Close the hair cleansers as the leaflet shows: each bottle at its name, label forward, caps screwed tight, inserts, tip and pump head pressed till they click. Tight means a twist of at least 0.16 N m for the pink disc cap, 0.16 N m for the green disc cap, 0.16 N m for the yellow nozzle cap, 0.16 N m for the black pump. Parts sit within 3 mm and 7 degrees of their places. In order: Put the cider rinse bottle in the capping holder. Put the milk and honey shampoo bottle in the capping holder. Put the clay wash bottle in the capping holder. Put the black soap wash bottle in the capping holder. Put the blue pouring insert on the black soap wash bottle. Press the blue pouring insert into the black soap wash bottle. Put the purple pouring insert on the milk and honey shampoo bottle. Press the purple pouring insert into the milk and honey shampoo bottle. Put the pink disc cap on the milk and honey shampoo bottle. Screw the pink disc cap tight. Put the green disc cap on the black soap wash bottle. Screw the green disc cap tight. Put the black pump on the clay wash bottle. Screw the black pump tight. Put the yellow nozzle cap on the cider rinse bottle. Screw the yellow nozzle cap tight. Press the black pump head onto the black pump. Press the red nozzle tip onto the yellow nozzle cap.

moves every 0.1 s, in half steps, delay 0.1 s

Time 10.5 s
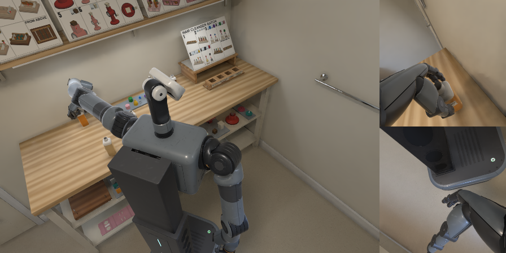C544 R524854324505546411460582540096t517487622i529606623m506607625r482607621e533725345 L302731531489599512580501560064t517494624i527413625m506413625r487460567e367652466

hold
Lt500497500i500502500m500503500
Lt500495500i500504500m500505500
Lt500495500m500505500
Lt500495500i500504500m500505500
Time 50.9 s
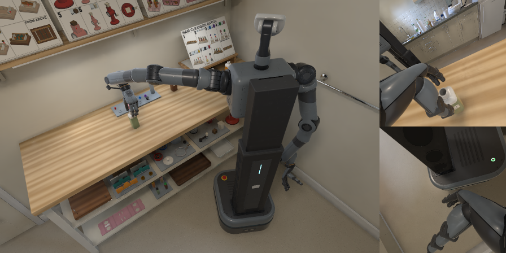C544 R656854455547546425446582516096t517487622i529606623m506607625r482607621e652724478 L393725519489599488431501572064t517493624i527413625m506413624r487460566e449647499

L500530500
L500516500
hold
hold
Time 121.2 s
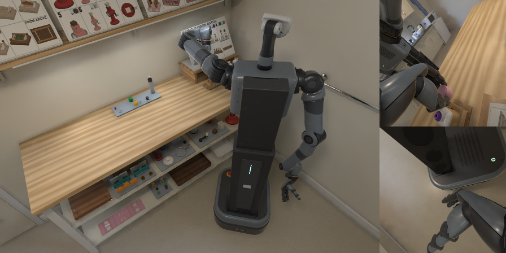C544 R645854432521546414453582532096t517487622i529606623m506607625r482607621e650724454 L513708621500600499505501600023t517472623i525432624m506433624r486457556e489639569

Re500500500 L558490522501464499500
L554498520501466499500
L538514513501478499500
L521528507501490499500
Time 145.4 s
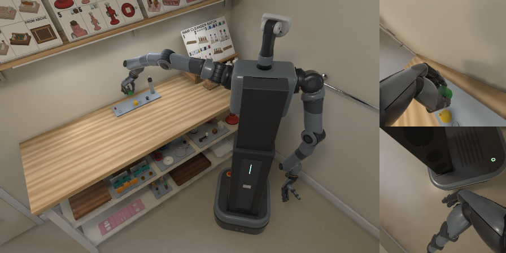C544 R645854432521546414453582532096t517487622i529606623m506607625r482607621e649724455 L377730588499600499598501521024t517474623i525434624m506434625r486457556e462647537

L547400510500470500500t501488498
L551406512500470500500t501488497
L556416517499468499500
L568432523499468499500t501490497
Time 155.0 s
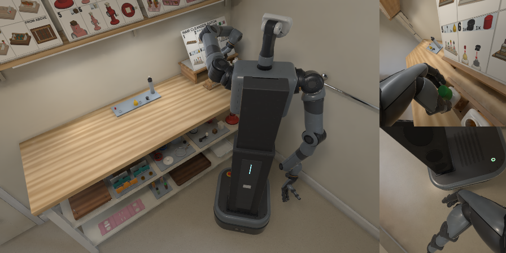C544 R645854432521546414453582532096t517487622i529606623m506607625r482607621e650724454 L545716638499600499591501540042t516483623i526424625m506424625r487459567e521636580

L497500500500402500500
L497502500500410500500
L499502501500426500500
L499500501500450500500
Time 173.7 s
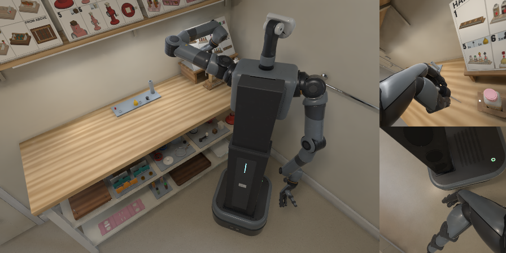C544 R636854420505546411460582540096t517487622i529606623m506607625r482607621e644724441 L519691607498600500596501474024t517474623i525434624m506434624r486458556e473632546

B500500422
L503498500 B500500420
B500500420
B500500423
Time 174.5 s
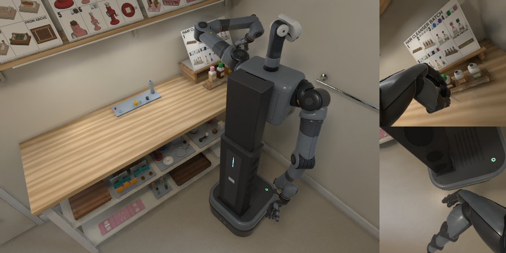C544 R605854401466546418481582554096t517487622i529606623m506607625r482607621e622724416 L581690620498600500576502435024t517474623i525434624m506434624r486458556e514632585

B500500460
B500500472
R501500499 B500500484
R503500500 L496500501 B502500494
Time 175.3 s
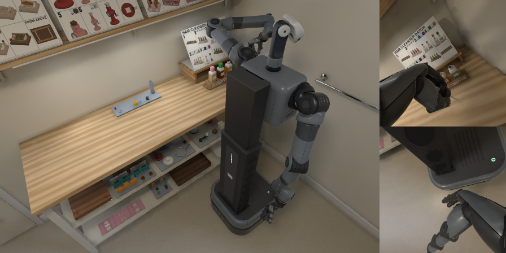C544 R599854401456547423489582556096t517487622i529606623m506607625r482607621e618724414 L602690620499600501566501425024t517474623i525434624m506434624r486458556e533632595

B521500501
B507500504
B500500513
B498500527
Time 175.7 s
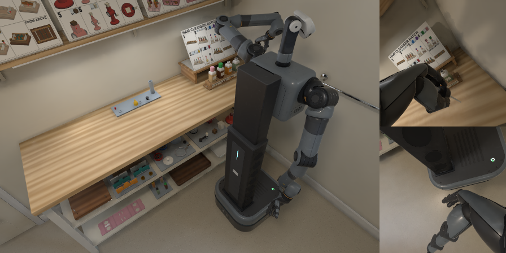C544 R608854407455545423488582555096t517487622i529606623m506607625r482607621e626725420 L613691627498600500566502425024t516474623i525434624m506434624r486458556e540632600

L500500500 B499500541
L506504506t502487497m500506498 B500500551
L501502504 B501500560
R500500500 B500500568
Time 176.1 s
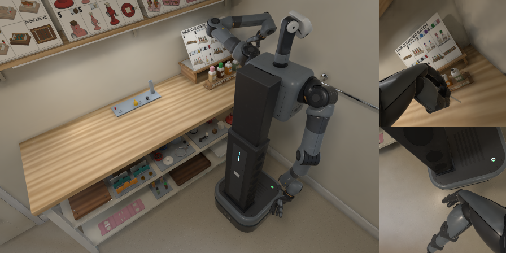C544 R616854409464546419483582554096t517487622i529606623m506607625r482607621e633724423 L596690628498600500574502433024t516474623i525434624m506434624r486458556e528632594

L493498496 B500500573
B500500577
B500500577
R501500501 B500500576
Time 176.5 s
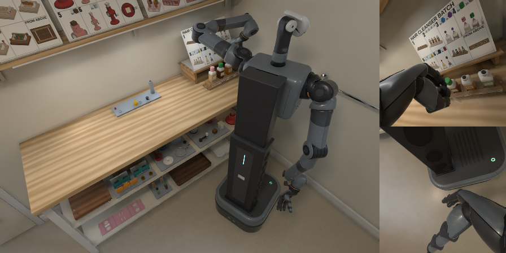C544 R631854416482546413472582549096t517487622i529606623m506607625r482607621e645724434 L564690625498600500587501450024t516474623i525434624m506434624r486458556e506632578

B500500572
B500500567
B500500558
B500500548
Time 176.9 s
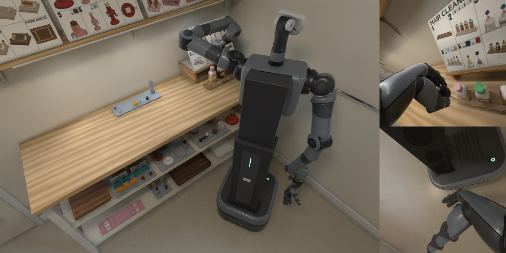C544 R645854426501546411462582542096t517487622i529606623m506607625r482607621e655725447 L535690617498600500595501470024t516474623i525434624m506434624r486458556e488632558

B500500535
L504500501 B500500523
R499500499
L503500503
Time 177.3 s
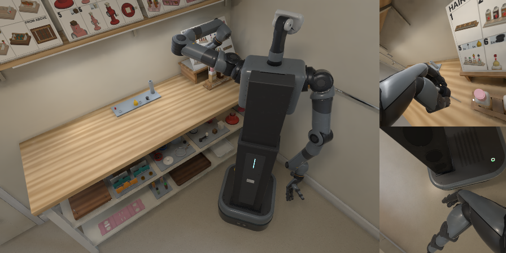C544 R652854433511546412457582537096t517487622i529606623m506607625r482607621e659725455 L521690609499600500598501481024t516474623i525434624m506434624r486458556e480632545

hold
hold
hold
hold
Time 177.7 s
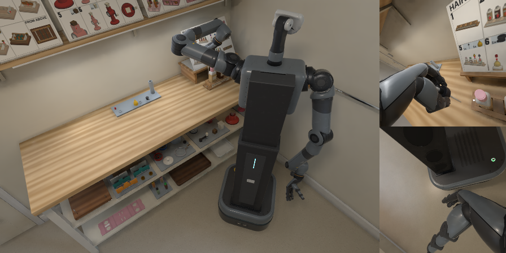C544 R652854433512546412457582537096t517487622i529606623m506607625r482607621e658725455 L521690610498600499598501481024t516474623i525434624m506434624r486458556e480632546

L515484513500496500500
L534466529500492500500
L551456546500488500500
L560456556500486500500
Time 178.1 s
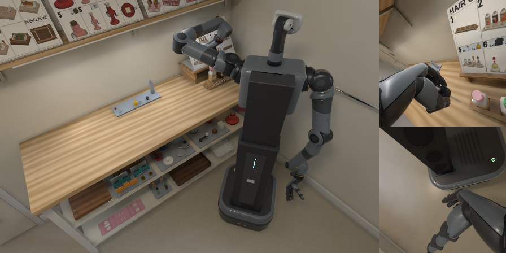C544 R651854433512546412457582537096t517487622i529606623m506607625r482607621e658724454 L524687612498600499599501484024t516474623i525434624m506434624r486458556e483631551

L567460560500484500500e564468580
L570468563500484500500e576458574
L570474563503484500500
L573486563501484499500e584474563
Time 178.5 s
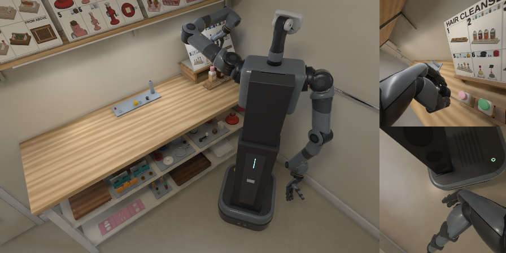C544 R652854433512546412457582537096t517487622i529606623m506607625r482607621e658725454 L538679625499600499600501495024t516474623i525434624m506434624r486458556e496625568

L572498564500484500500e593470554
L572502567500486500500e601470549
L572504567501486499500e606478542
L570506566503484500500
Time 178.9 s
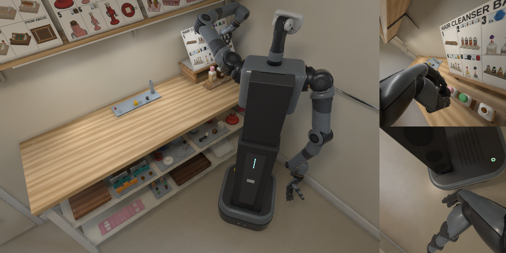C544 R652854433512546412457582537096t517487622i529606623m506607625r482607621e658724455 L553677639498600498600502507024t516474623i525434624m506434624r486458556e516619580

L569510564503484500500
L569516564501486499500
L566526561501486499500
L559534554501486499500
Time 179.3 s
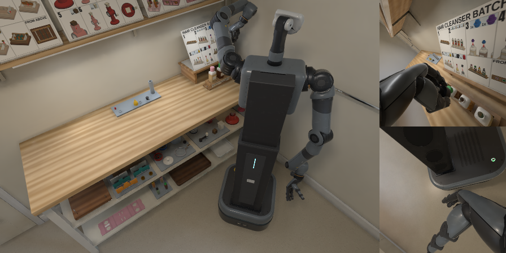C544 R652854433512546412457582537096t517487622i529606623m506607625r482607621e658724455 L568679653499600499598502519024t516474623i525434624m506434624r486458556e540622589

L538540533
L517540514
L500524503
hold
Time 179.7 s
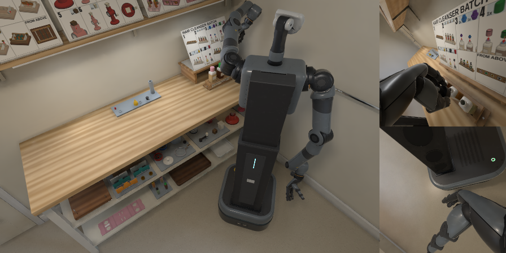C544 R652854433511546412457582537096t517487622i529606623m506607625r482607621e658724455 L578686661499600499597501525024t516474623i525434624m506434624r486458556e555633593

L497500500
hold
L500502500
L497508500
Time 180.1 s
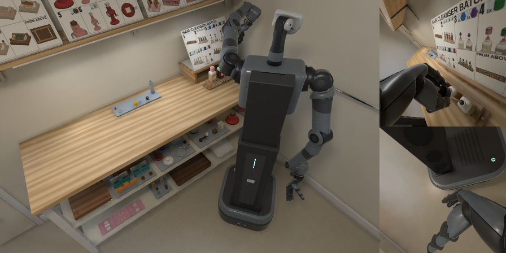C544 R652854433512546412457582537096t517487622i529606623m506607625r482607621e658724455 L577687661499600499597501525024t516474623i525434624m506434624r486458556e555633593

L494514500
L497518500
L500522500
L503532500
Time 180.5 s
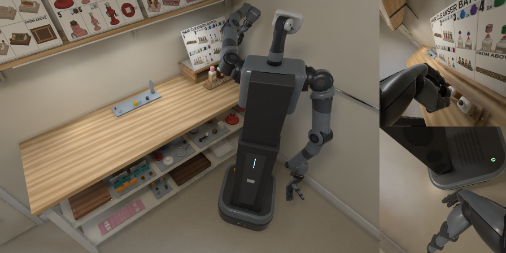C544 R652854433512546412457582537096t517487622i529606623m506607625r482607621e658724455 L577690661499600499597501525024t516474623i525434624m506434624r486458556e554634593

L503546500
L501556501
L501564501
L500562500
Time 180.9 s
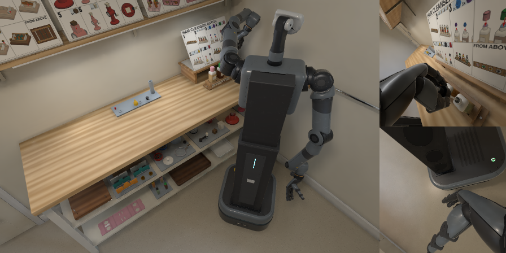C544 R652854433512546412457582537096t517487622i529606623m506607625r482607621e658724455 L577699661499600499597501525024t516474623i525434624m506434624r486458556e554639594

L500558500
L500546500
L501536501
L500528500t503487497
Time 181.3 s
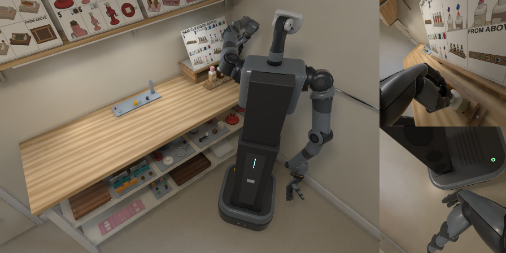C544 R652854433512546412457582537096t517487622i529606623m506607625r482607621e658724455 L577712661499600499597501525024t516474623i525434624m506434624r486458556e555645595

L500524500
L501518499
L500512500
L500512500
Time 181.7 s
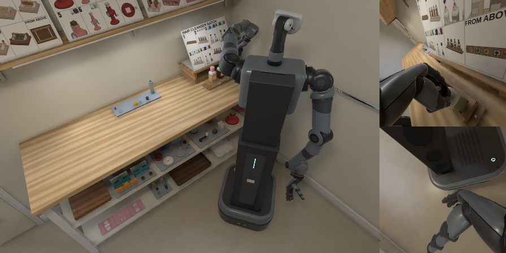C544 R652854433512546412457582537096t517487622i529606623m506607625r482607621e658724455 L577717662499600499597501525023t518474623i525434624m506435624r486458556e556648595

L501512499500506500500
L500512500500540500500t500485496
L500512500499578499500t500484496m500505499e445440498
L499504501500598500500i500508498m500506498
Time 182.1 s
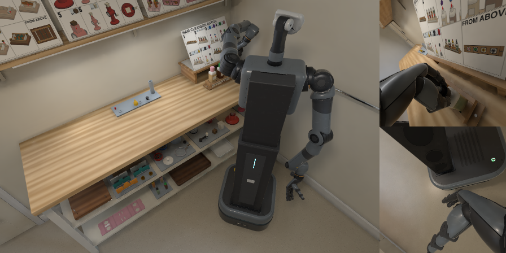C544 R652854433512546412457582537096t517487622i529606623m506607625r482607621e658725455 L578718661499600500599501513023t518474623i525434624m506435624r486458556e553645595

L500504500500606500500t501485496
L500504500500606500500
L500504500500606500500
L500504500500606500500
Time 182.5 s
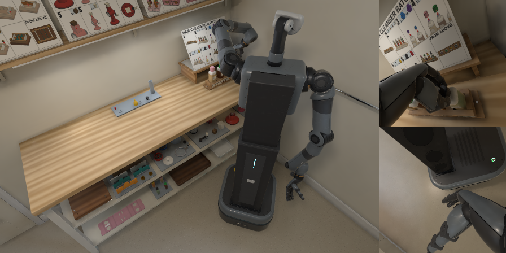C544 R652854433512546412457582537096t517487622i529606623m506607625r482607621e659725454 L578718661499600500581501441023t517474623i525434624m506434624r486458556e538632592

L500504500500608500500
L500504500499602499500e421496471
L500504497499596499500
L500504497500588500500
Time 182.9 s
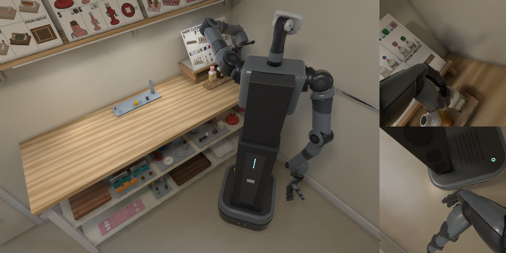C544 R652854433512546412457582537096t517487622i529606623m506607625r482607621e659725454 L578718660499600501516501401023t517474623i525434624m506434624r486458556e520629587

L499504499500576500500
L497504503499554499500
L497504503499524499500
hold
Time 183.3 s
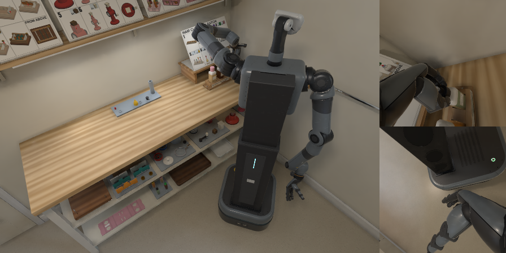C544 R652854433512546412457582537096t517487622i529606623m506607625r482607621e659725454 L578718660499600502461501408023t517474623i525434624m506434624r486458556e509633583

hold
hold
L499502501t500493498i500504499m500503499
L499500501t501500500i500501500m500501500
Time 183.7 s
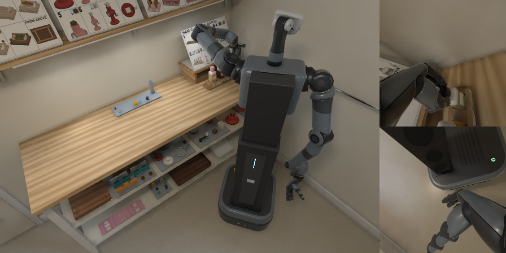C544 R652854433512546412457582537096t517487622i529606623m506607625r482607621e659725454 L578718660499600502458501409023t517474623i525434624m506434624r486458556e508634583

L497498500t500501500i500499500m500499500
L499496499500494500500t500501500i500498500m500498500
L499498499500470500500t500501500i500498500m500497500
L501498499499444499500t500502500i500497500m500497500
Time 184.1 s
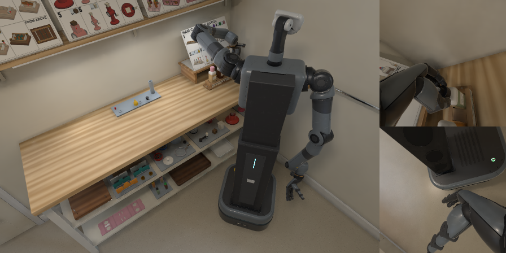C544 R652854433512546412457582537096t517487622i529606623m506607625r482607621e659725454 L578718660499600501460501408027t517476623i525432624m506433624r486458556e508634582

L501498501500428500500t500507500i501493500m500492500r500501504e539482517
L503498503500414503500t500506500m500491500r500502506
L500500503500402503500m500494500r500502508
L500498503501398501500m500499500
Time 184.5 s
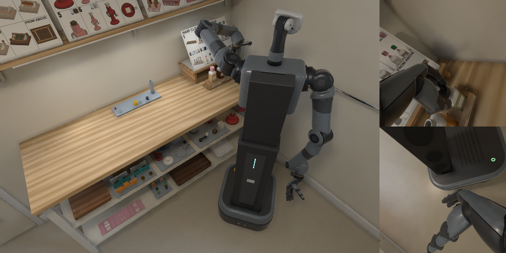C544 R652854433512546412457582537096t517487622i529606623m506607625r482607621e658724455 L578718660500600501500501400036t517480623i526427624m506427624r487458558e516630586

L503498503501398501500r500500504
L501498501500396503500
L501500501499396501500
L500500500500396500500r500500501
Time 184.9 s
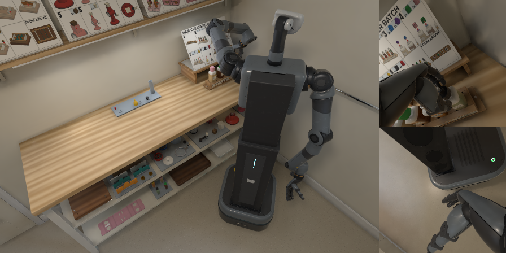C544 R652854433512546412457582537096t517487622i529606623m506607625r482607621e658724455 L578718661499600500575501434042t517482623i526424624m506424624r487460566e533632592

L500500500499402501500e583544513
L501500499499416501500
L501500499500438500500
L500502500500468500500
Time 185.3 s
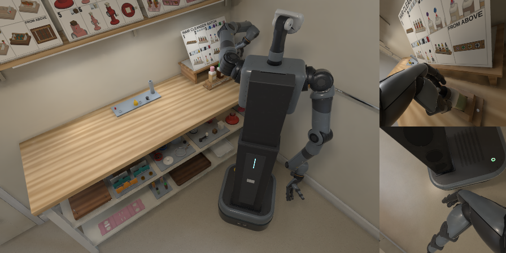C544 R652854433512546412457582537096t517487622i529606623m506607625r482607621e658724455 L578718661499600499600501493042t517482623i526424624m506424624r487460566e550642595

hold
hold
L499500499500500500500
hold
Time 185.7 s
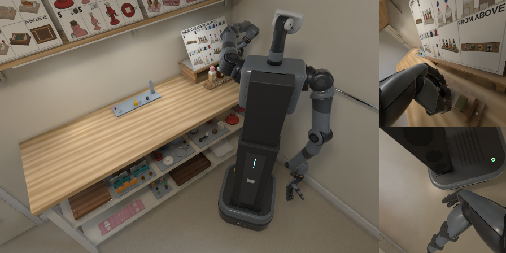C544 R652854433512546412457582537096t517487622i529606623m506607625r482607621e658724455 L578718661499600499599501514042t517482623i526424624m506424624r487460567e553645596

hold
Lt500497500i500503500m500503500
Lt500492500i499508500m500509500
Lt500499500i500501500m500501500
Lt500490499i500504500m500504499r500500499
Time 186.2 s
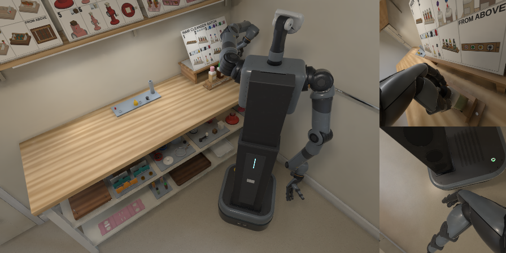C544 R652854433512546412457582537096t517487622i529606623m506607625r482607621e658724455 L577718661499600499599501514032t517478623i526429625m506429624r487460567e553645595

Lt500500501m500503500r500500501
Lt500497500i500504500r500500501
Lt500504500i500505500m500504500
Lt500495499i500502499m500502499r500500499
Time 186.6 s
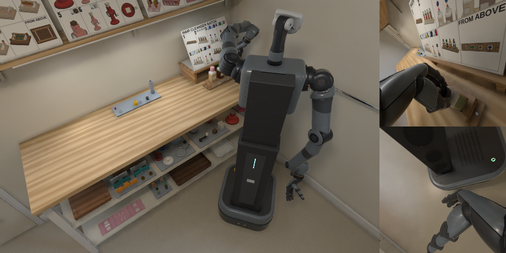C544 R652854433512546412457582537096t517487622i529606623m506607625r482607621e658724455 L578718661499600499599501514028t517476623i525432625m506432624r487460567e553645596

Lt501482496i499508498m500507498r500500497
Lt502478494i499508497m500507497
L500498500500510500500t502478493i499511497m500509496r500500497
L500500500501546501500m500510496r500500497
L500500500501582501500t502481494r500500497
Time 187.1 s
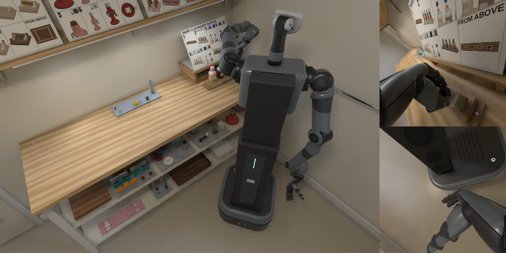C544 R652854433512546412457582537096t517487622i529606623m506607625r482607621e658724455 L578718661499600499599501511023t517472623i525432624m506433624r487460564e552645595

L500498497500600500500t502480494r500500497
L500500497499602499500t503478493i499513497m500511496r500500497
L500500500499600499500t503476492i499513496
L500500500500600500500t503474492i499515496m500513496r500499497
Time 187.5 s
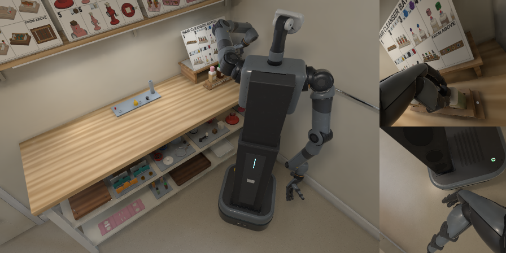C544 R652854433512546412457582537096t517487622i529606623m506607625r482607621e658724455 L578718661498600500584501446023t517472623i525433624m506434624r487460560e538633593

L500500497501602499500t502476492i499514496m500512496e420478470
L500500497499600499500
L499500499499596499500t502478493i499512497m500510496r500499499
L500502500499592499500t501481494i499511497m500509496
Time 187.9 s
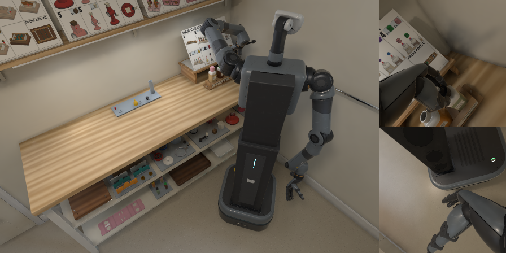C544 R652854433512546412457582537096t517487622i529606623m506607625r482607621e659725454 L578718660498600500524501403022t517472623i525433624m506434624r487459557e521629587

L499502499500582497500t501482495i499510497m500509497r500499499
L497502500500566497500t501483495m500508497
L497500503500538497500
hold
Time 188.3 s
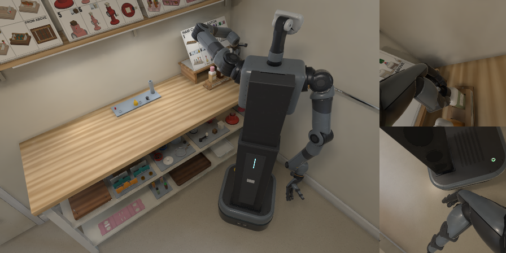C544 R652854433512546412457582537096t517487622i529606623m506607625r482607621e659725454 L578718659499600501469501405023t517473623i525433624m506434624r486458557e509634583

L501500501499502499500t501485496i499508498m500507498
Lt501488497i499507498m500506498
hold
Lt501490498i500506499m500505499
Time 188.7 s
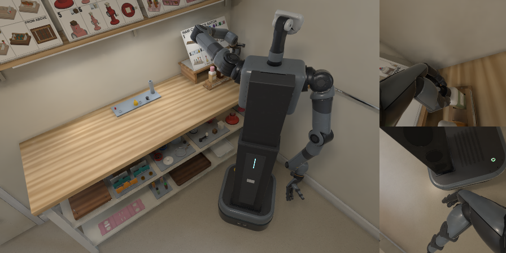C544 R652854433512546412457582537096t517487622i529606623m506607625r482607621e659725454 L578718660500600501458501409023t517473623i525433624m506434624r486457556e508635582

Lt500496499i500502499m500502499
Lt500501500i500499500m500499500
Li500499500
L499500499500496500500t500501500i500498500m500498500
L500500497500472500500t500502500i500498500m500498500e520476506
L501500499499446501500t500506500i500495500m500494500r500500501
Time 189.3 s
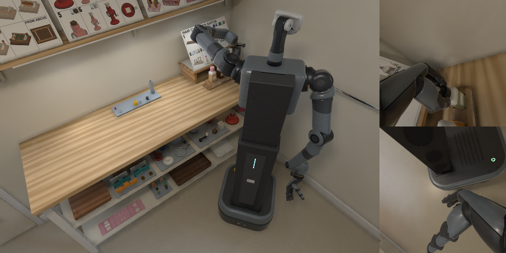C544 R652854433512546412457582537096t517487622i529606623m506607625r482607621e659725454 L578718660500600501462501407028t517475623i526430624m506432624r486457556e508635582

L503498500501430501500t500507500i501493500m500492500r500501505
L501500501501414501500i500495500m500493500r500503506
L500498503501402501500i500498500m500497500r500502507
L500500503500398503500r500501505
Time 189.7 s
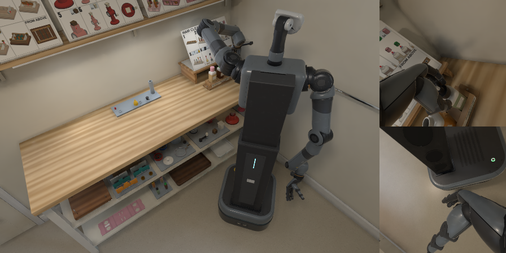C544 R652854433512546412457582537096t517487622i529606623m506607625r482607621e658724455 L578718660500600501518501402041t517482623i526424624m506423624r487460562e517629586

L501500504500396503500r500500504e590508529
L501500501499394501500
L501498501501396501500
L500500500501396501500
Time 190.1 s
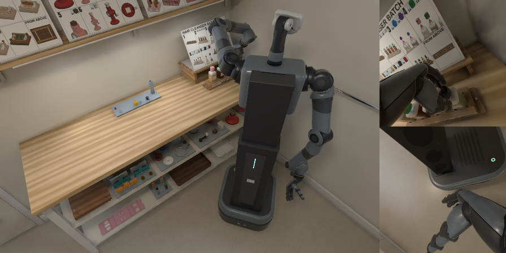C544 R652854433512546412457582537096t517487622i529606623m506607625r482607621e658724455 L578718661499600500581500442042t517482623i526424624m506423624r487460566e535631592

L500500500499400501500
L500502500499414501500
L500502500500434500500
L501500499500464500500
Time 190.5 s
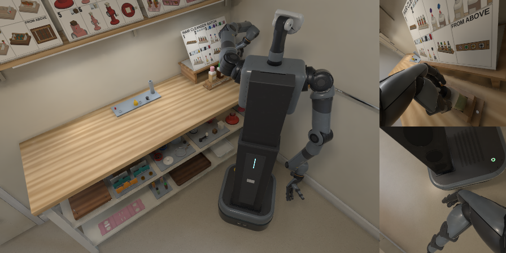C544 R652854433512546412457582537096t517487622i529606623m506607625r482607621e658724455 L578718661499600499600501507042t517482623i526424624m506423624r487460566e550642595

L499500499500488500500
L499500499500498500500
hold
Lt500498500i500502500m500502500
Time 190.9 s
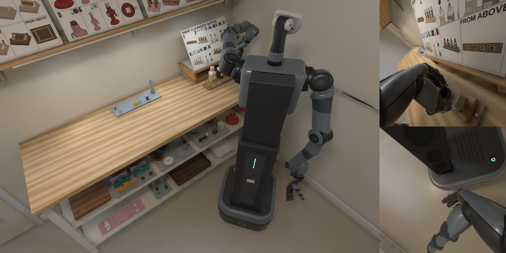C544 R652854433512546412457582537096t517487622i529606623m506607625r482607621e658724455 L577718661499600499598501517042t517482623i526424624m506423624r487460566e554646595

Lt500492500i499508500m500508500
Lt500495500i499505500m500506500
L500498500t500491499i500504500m500504499r500500499
Lt499500500m500501500r500500501
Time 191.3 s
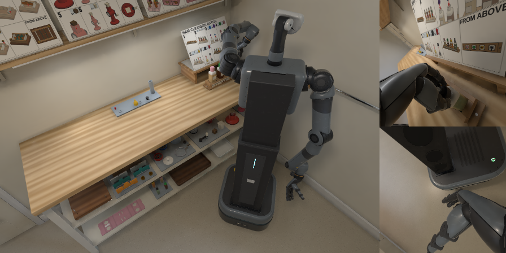C544 R652854433512546412457582537096t517487622i529606623m506607625r482607621e658724455 L578718661499600499599501517030t517477623i526430624m506430624r487460566e554646595

Lt500501500i500504500m500504500
Lt500503501r500500501
Li500504500m500504500
Lt501490498i500503499m500502499r500500498
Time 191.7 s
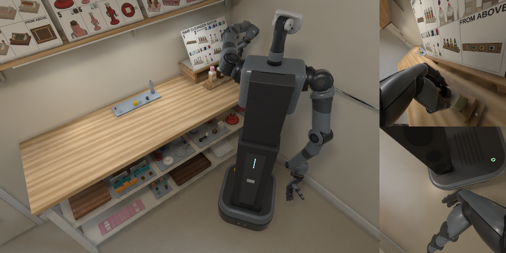C544 R652854433512546412457582537096t517487622i529606623m506607625r482607621e658724455 L578718661499600499599501517028t517477624i525433625m506433624r487460567e554646595

Lt502482496i500506498m500505498r500500497
L500500500500508500500i500506498r500500497
L500500500500542500500t501484495i499509497m500507497r500500497
L497500500500580500500t501483495i499510497m500508497r500500497
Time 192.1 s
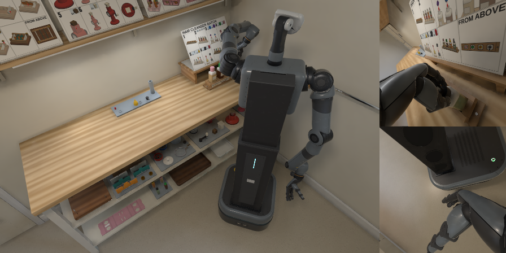C544 R652854433512546412457582537096t517487622i529606623m506607625r482607621e658724455 L578718661499600499599501515024t517474623i525433624m506434624r487460564e553645595

L499500499500600500500t501482495r500500497
L499500499500604500500t502479494i499511497m500509497r500500497
L499500499500602500500t502477493i499512497m500510496r500500497e422450478
L499500499500602500500t502476492i499513496
